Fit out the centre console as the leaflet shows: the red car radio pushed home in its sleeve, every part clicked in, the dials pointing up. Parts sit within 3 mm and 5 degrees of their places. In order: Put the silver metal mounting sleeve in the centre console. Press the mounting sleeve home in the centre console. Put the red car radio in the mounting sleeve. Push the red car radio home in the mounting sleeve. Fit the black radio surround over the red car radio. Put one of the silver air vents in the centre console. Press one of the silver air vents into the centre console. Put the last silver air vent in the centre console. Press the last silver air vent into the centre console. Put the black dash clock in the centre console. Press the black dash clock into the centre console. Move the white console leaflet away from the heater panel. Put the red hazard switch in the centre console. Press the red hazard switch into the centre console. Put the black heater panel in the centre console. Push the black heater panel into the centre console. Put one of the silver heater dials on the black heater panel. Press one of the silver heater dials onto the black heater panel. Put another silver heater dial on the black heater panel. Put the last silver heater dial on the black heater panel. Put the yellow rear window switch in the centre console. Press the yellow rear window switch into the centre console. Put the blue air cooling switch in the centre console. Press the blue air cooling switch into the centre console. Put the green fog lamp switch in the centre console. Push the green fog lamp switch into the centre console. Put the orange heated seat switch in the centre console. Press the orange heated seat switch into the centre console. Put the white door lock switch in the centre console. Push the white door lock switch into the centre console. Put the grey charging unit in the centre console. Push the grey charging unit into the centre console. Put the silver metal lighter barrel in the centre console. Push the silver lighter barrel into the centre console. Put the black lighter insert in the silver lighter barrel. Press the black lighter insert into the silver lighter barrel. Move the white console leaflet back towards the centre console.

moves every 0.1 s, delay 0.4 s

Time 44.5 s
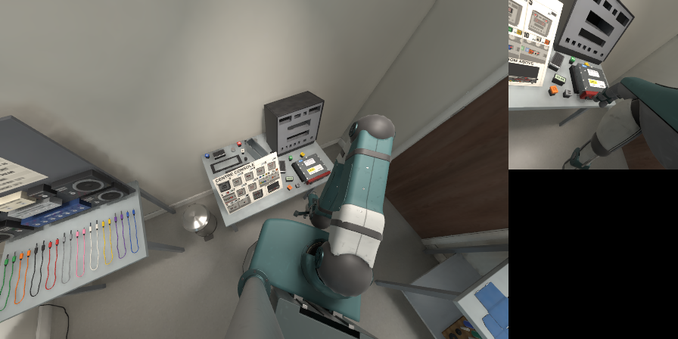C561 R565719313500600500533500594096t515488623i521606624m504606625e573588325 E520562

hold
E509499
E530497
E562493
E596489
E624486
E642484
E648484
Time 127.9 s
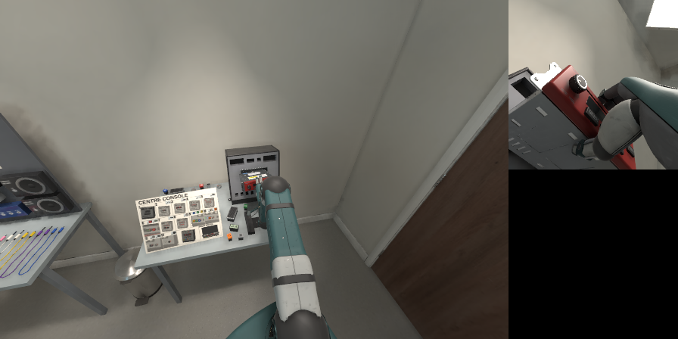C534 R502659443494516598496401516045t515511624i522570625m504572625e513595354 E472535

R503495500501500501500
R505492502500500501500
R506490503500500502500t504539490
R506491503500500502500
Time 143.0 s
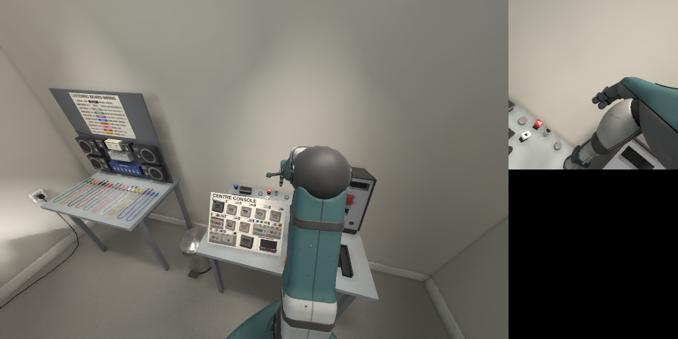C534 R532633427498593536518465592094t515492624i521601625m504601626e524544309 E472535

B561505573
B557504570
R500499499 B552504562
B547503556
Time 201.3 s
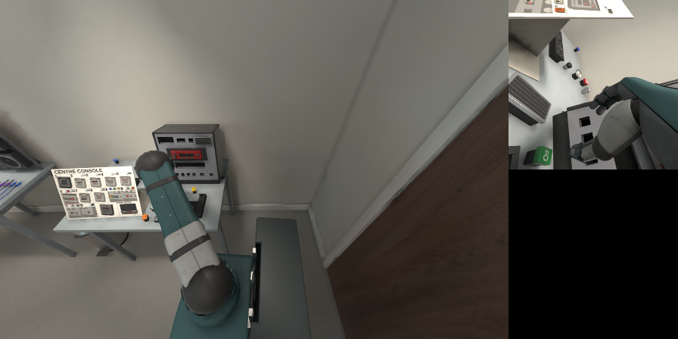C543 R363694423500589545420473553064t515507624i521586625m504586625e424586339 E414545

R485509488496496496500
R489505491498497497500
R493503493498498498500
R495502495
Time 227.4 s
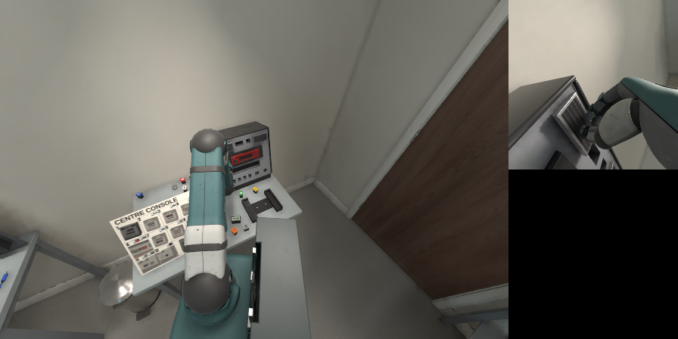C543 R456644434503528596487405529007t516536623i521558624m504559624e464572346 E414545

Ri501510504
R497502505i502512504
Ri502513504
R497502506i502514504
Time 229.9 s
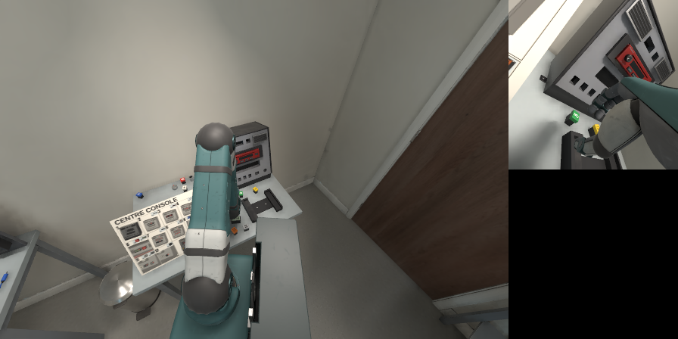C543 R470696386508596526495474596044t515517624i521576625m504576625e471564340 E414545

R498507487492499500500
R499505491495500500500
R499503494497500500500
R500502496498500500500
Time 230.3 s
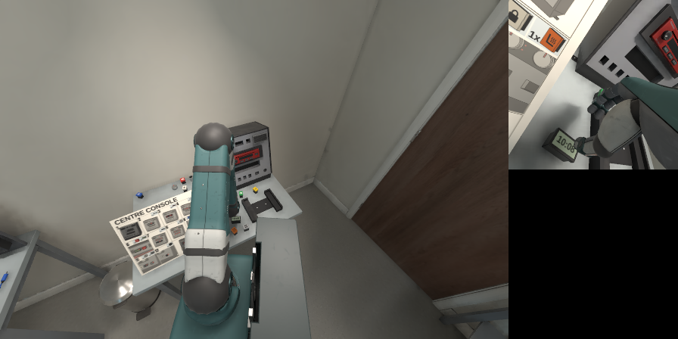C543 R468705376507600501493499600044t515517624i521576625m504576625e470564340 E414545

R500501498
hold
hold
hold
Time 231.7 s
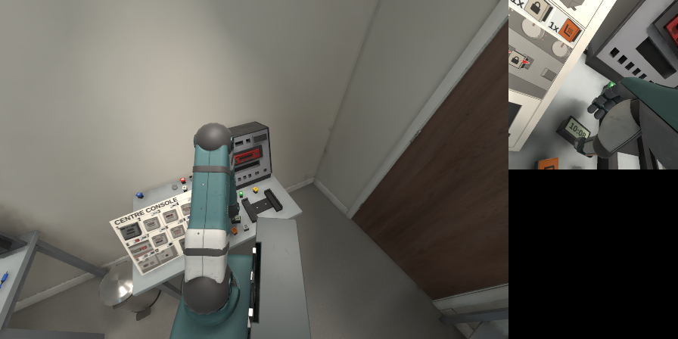C543 R468707372507600494492507599044t515517624i521576625m504576625e470565340 E414545

R501513500
R501512500500500500500
R501509499
R500506500
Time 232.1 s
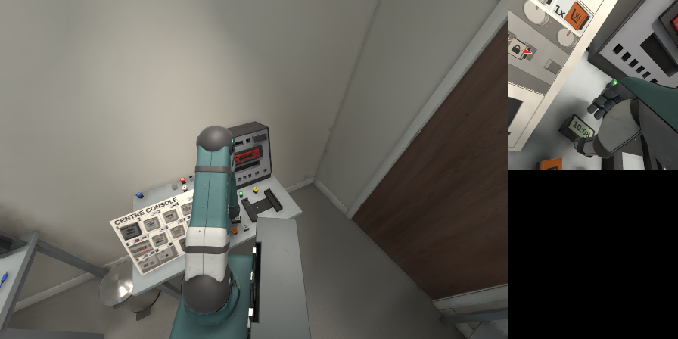C543 R468711372508600494492507599044t515517624i521576625m504576625e470568343 E414545

R500504500
R500503500
hold
R500501499
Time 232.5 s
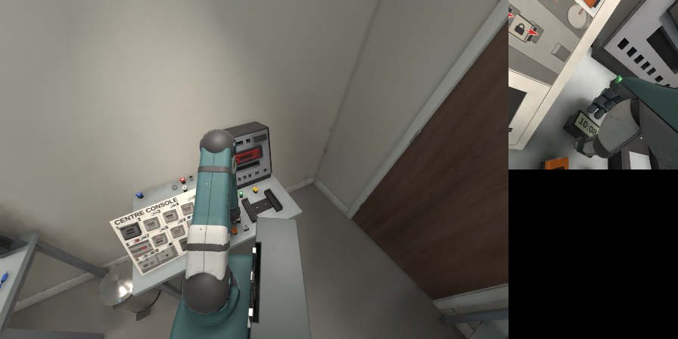C543 R469716372508599494493507599044t515517624i521576625m504576625e471573346 E414545

hold
hold
R501500500
hold
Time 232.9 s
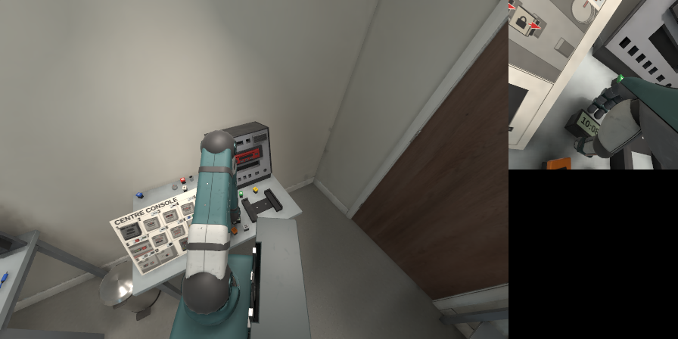C543 R469717372508600494493507599044t515517624i521576625m504576625e471574347 E414545

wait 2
R500501500t500511500i500488500m500488500
R500502500
Rt500511500i500489500m500489500
R500499499t500498500i500498500m500499500
R499495499t501507498i500495498m500498498
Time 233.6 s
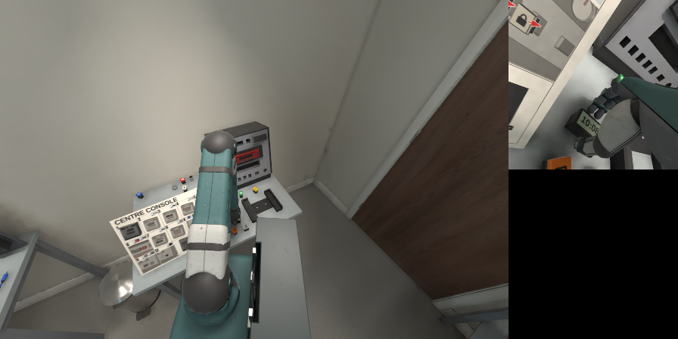C543 R469717372508599494493507599043t515518624i521576625m504576625e471574347 E414545

R499489500t502516495i500490496m500495497
R500482500t503524493i499487496m500493497
R500477500i499487496
R500475500t502522494i499486496m500492498
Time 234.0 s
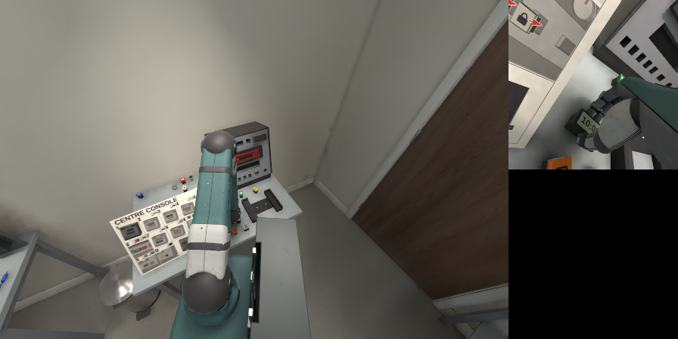C543 R469717371508599494493507599028t515523625i521566626m504567626e471574347 E414545

R500475500t502521494
R500484499
hold
hold
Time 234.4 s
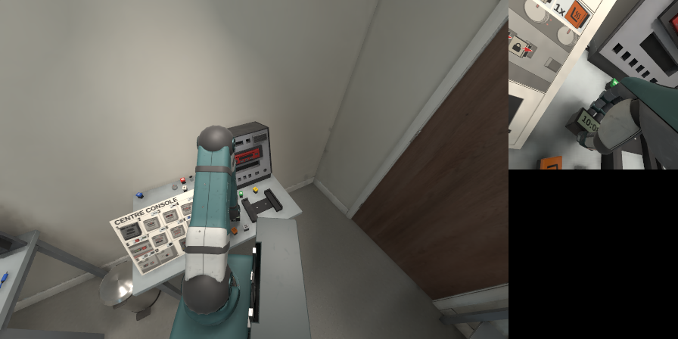C543 R469709372508600494493507600025t515526624i521566625m504566625e470568343 E414545

hold
R492488518505498500500
R483476536511496500500
R478470544514495500500
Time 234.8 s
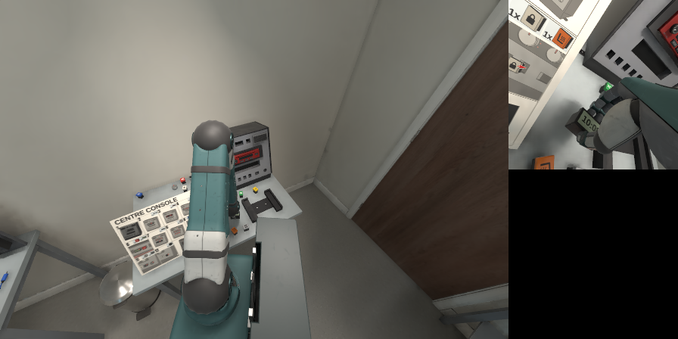C543 R469704371508600494493507599025t515526624i521566625m504566625e470561338 E414545

R477469542514495501500
R475467539514495501500
R474468534514495501500t501521493m501492497
R482480520509497501500
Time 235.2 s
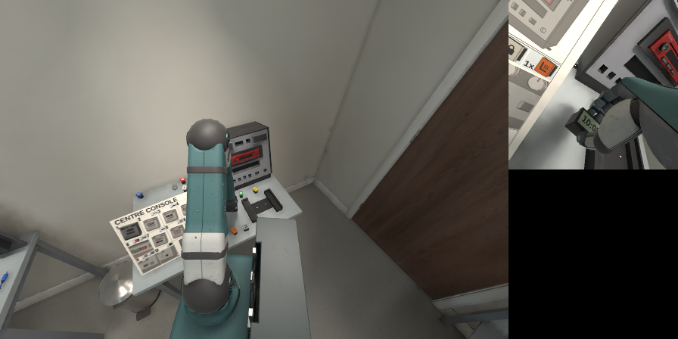C543 R464697381508600504489497599025t515526624i521566625m504566625e468559336 E414545

R493493507
hold
hold
hold
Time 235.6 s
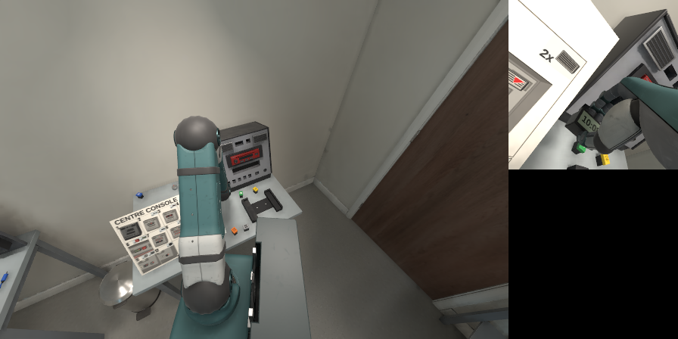C543 R454684398505597524482478596024t515526624i521566625m504566625e464555332 E414545

hold
R499500500500500500500 B498500500
B490500502
B479500505
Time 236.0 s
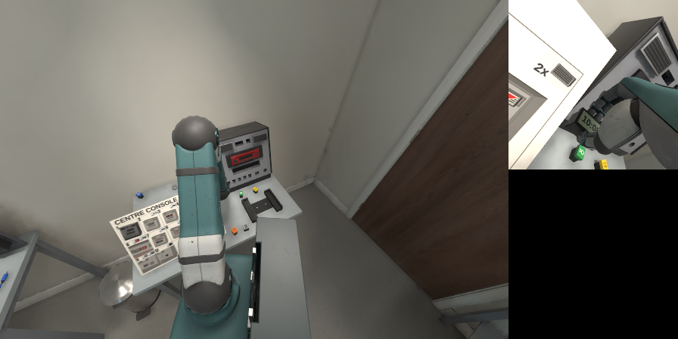C543 R454684398505597525482477595024t515526624i521566625m504566625e463555331 E414545

B468500510
B458499515
B449499517
B442499517
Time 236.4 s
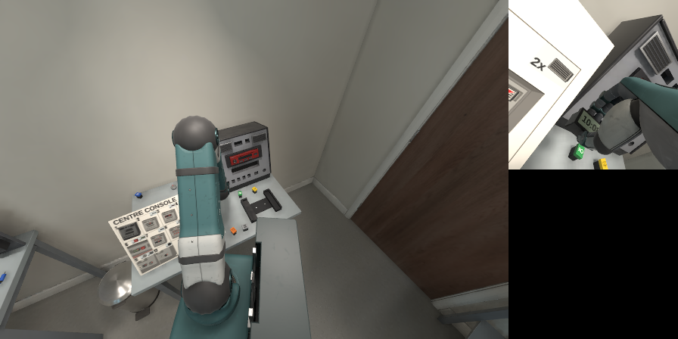C543 R454684398505597525481477595024t515526624i521566625m504566625e463555331 E414545

B437499517
B434498518
B432498518
R500500500 B431498517
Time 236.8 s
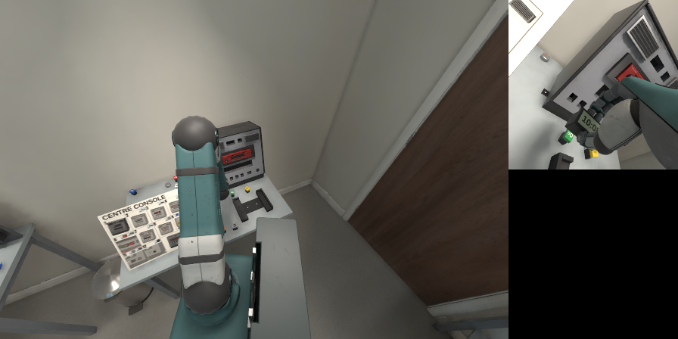C543 R454684398505597525481477595024t515526624i521566625m504566625e461555332 E414545

B434499516
B438499515
B444499514
B451499512
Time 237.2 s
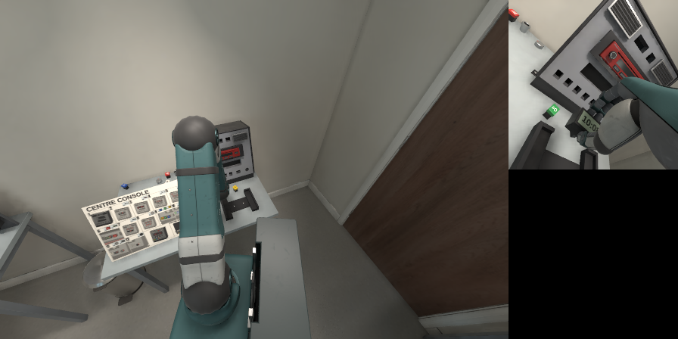C543 R453684398505597525481477595024t515526624i521566625m504566625e460555332 E414545

B460499509
B470499507
B482499504
B492499500
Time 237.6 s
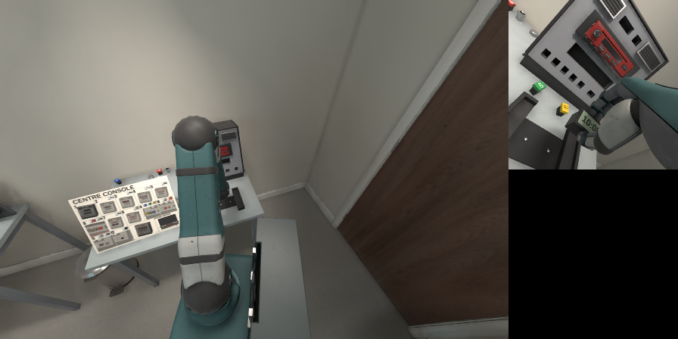C543 R453684398504597525482477595024t515526624i521566625m504566625e460555332 E414545

Rt500521494
hold
hold
hold
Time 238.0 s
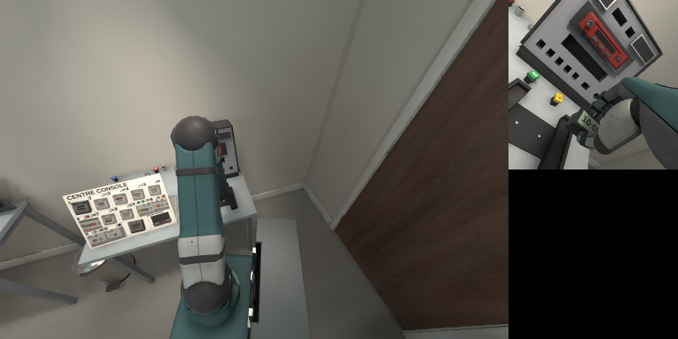C543 R453684398504597525481477595024t515526624i521566625m504566625e462555331 E414545

R493492518507499501500 B500500500
R486484536515498502500
R482480542518498503500
R481478541519498504500
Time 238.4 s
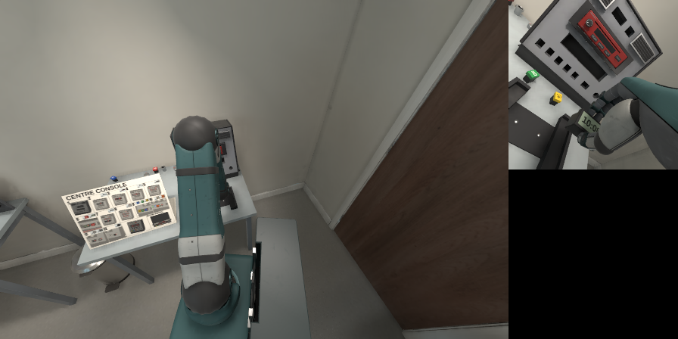C543 R453684398505597525482477595025t513526624i521565625m504566625e463555331 E414545

R479475538519498505500
R477473537520497505500t503522494
R476472534520497505500
R475472531521497505500
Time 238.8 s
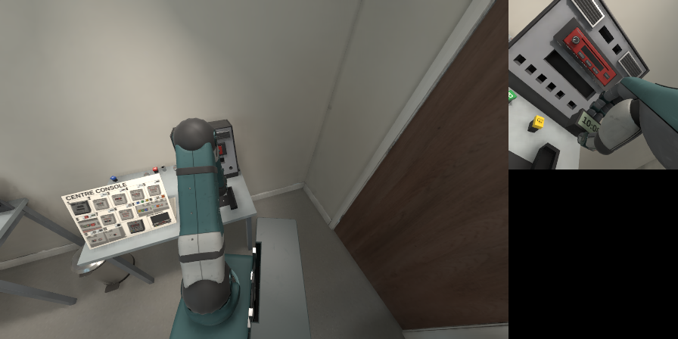C543 R448677413501590543480458588025t513526624i521565625m504566625e461558334 E414545

R475470528522497506500
R475468526522497506500
R474467524522496507500
R474468522521496507500
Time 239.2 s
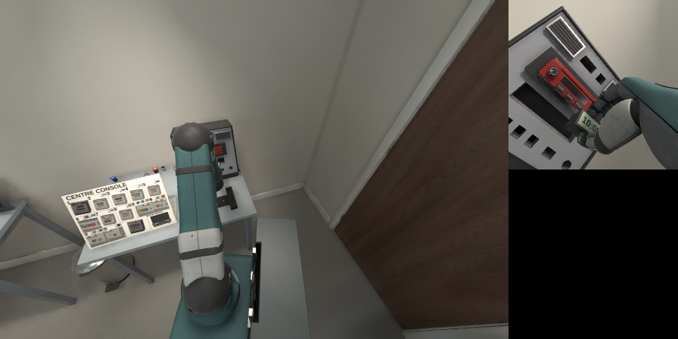C543 R438665429493574567481433572025t514526624i521565625m504566625e457563338 E414545

R477474516518497506500
R481479511514497504500
R487487509509498503500
R491494509506499502500
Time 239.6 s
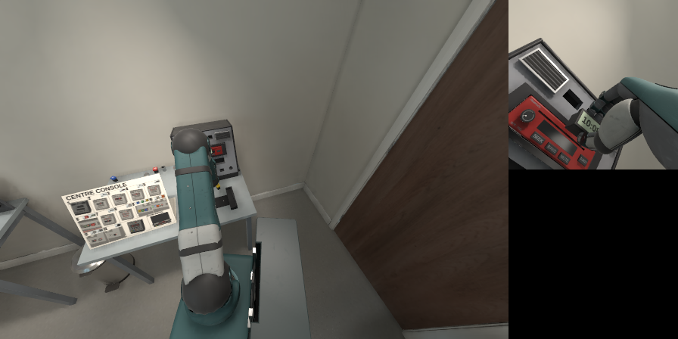C543 R427650441483549586486413547025t514526624i521565625m504566625e453570343 E414545

R494499508
R496501508
R498502506
R498501504t504522493
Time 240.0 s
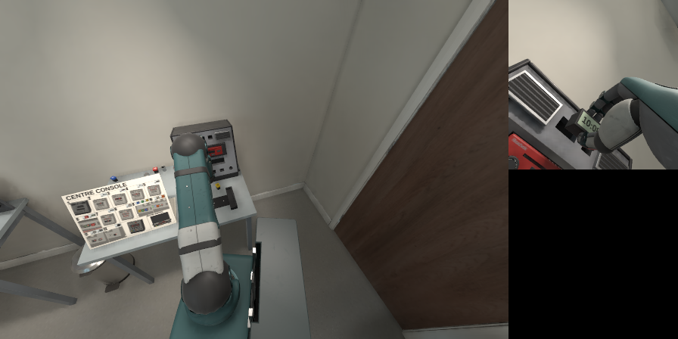C543 R420642446478532592489405530025t514526624i521565625m504566625e450575346 E414545

hold
R499500500500500500500
hold
hold
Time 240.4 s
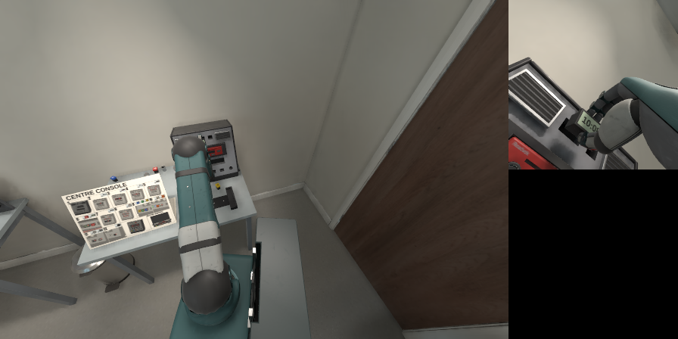C543 R418642449477530593490405529025t514526624i521565625m504566625e449579347 E414545

R500501501502500501500
R500502503504500502500
R500503504505500503500
R499502503505499503500
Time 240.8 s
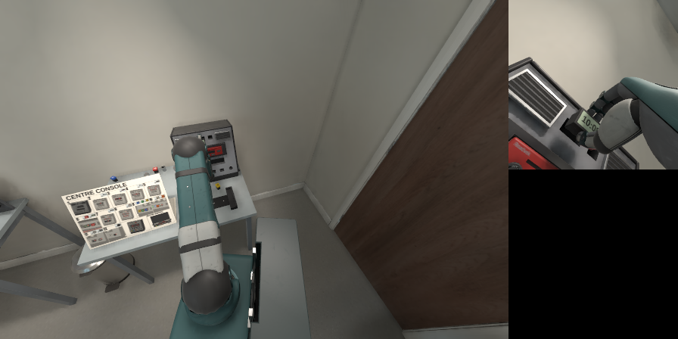C543 R418642449477530593490405529024t515526624i521565625m504566625e449579347 E414545

R499502502504499502500
R499502502504500502500
R499503503505500502500
R499502503505499503500
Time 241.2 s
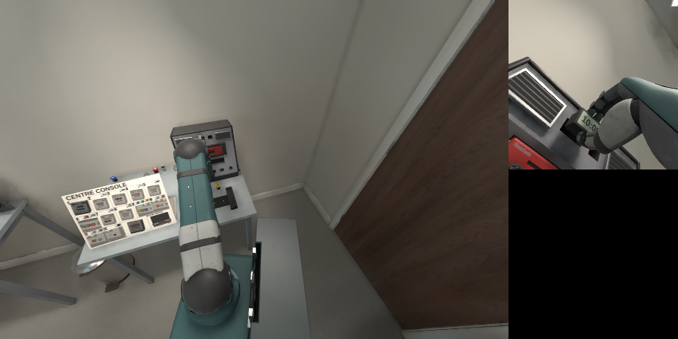C543 R418643451476525594492403523024t515526624i521565625m504566625e448582349 E414545

R499502503504499502500
R499501503503500502500
R499502504502500501500
R499501504
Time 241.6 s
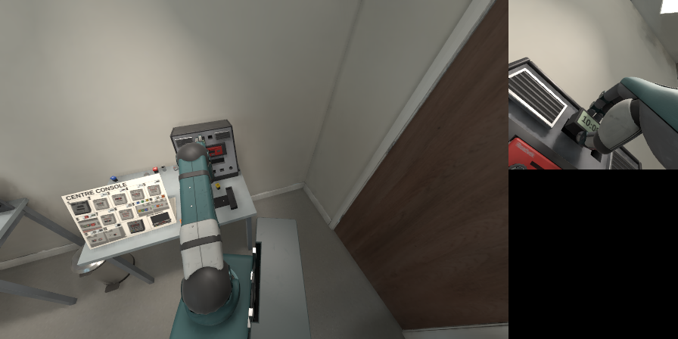C543 R417644452475518595495402517024t515526624i521565625m504566625e448587351 E414545

R499501504
Rt501522493m500492497
R500500502
R501500502
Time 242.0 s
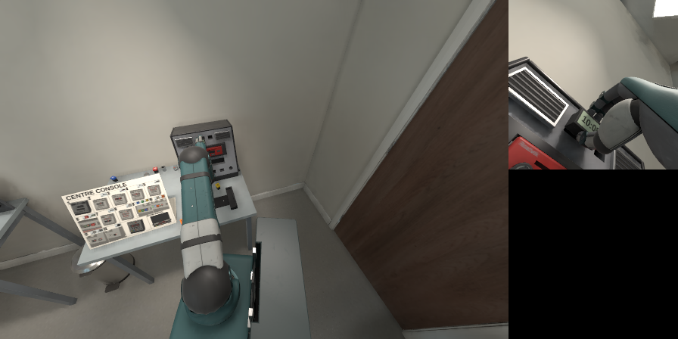C543 R416644454474513596497401513024t515526624i521565625m504566625e447592352 E414545

R502500502
R502500501
R502500501
R502501501
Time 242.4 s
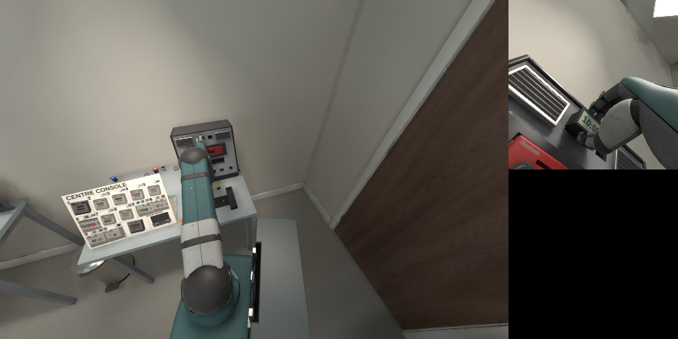C543 R416644455474513596498401513024t515526624i521565625m504566625e447593353 E414545

R501502501500501499500
R501502501499500499500
R500502501
R500502500498500499500
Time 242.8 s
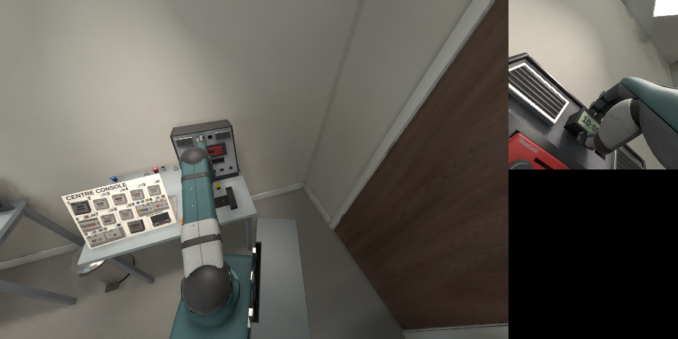C543 R417644455474513596498401513024t515526624i521565625m504566625e448593353 E414545

R500502501497500499500
R500501502496500499500
R499501502496500499500
R499501502496500498500
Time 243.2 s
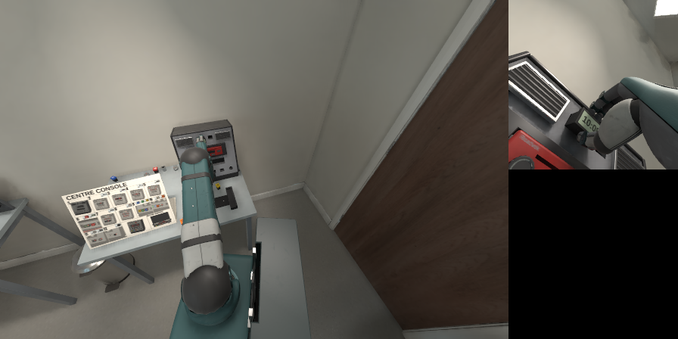C543 R417645455475514596497401514025t515526624i521566625m504566625e448593353 E414545

R499500503495500498500
R499500504495500498500
R498501505496500499500
R498501505496500499500
